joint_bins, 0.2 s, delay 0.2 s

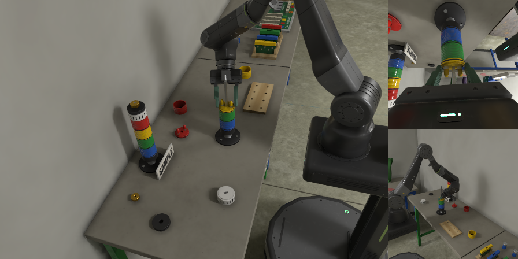R joints 14 41 87 38 80 44, 467 -15 166, -18 67 -72, -96 -27 0, 55. Torso joints 520. Base. Camera 200 856 911, 31 -66 -69, -94 -33 -10

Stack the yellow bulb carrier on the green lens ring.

128 127 128 128 128 129 176 128 128 128 128
